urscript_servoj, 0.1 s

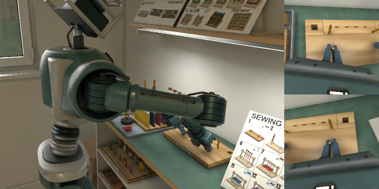R joints 84 30 -115 98 37 -49 82, 555 -90 46, 60 15 -79, 25 -97 0, 8. L joints 54 32 -77 102 26 -69 63, 536 89 48, 61 -11 -79, -17 -98 0, 8. Torso joints 451. Base. Camera -128 -950 615, 37 88 -30, 92 -38 2
servoj([1.4699, 0.5202, -2.0107, 1.7029, 0.6468, -0.8530, 1.4330]) # right
rq_move(237) # right
servoj([0.9366, 0.5641, -1.3387, 1.7732, 0.4512, -1.2018, 1.0921]) # left
rq_move(237) # left
set_torso([0.451])
set_base([0.000, 0.000, 0.0000])

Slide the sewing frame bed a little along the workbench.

servoj([1.4673, 0.5307, -2.0102, 1.7213, 0.6338, -0.8605, 1.4418]) # right
rq_move(254) # right
servoj([0.9295, 0.5752, -1.3366, 1.7931, 0.4452, -1.2002, 1.1009]) # left
rq_move(254) # left
set_base([0.000, 0.000, 0.0002])
